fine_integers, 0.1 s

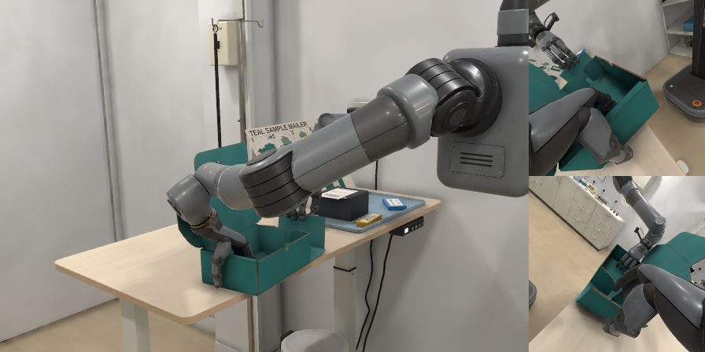R 573 -28 977, -3 15 -99, -17 97 15, 52, tips 17 13 124, 27 81 125, 6 81 125, -16 81 121. L 534 270 904, -2 5 -100, 2 100 5, 61, tips 17 -7 123, 27 -87 124, 6 -83 124, -16 -86 121. Base. Camera -393 1074 1392, 70 -69 -21, -71 -71 -3
57306,-2826,97723,2704,-30998,-2343,5154,1690,1292,12358,2664,8077,12466,560,8114,12450,-1566,8131,12115,53439,26957,90379,-243,-31231,-850,6117,1684,-741,12337,2724,-8709,12446,560,-8307,12383,-1609,-8605,12104,0,0,0

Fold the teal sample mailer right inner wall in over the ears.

57449,-2436,94712,2704,-30997,-2343,5195,1697,1259,12359,2654,8070,12469,560,8169,12447,-1598,8080,12111,53247,27276,88545,-238,-31104,-1518,6481,1692,-716,12335,2723,-8389,12538,560,-9407,12582,-1648,-8623,12106,8,-1,-4
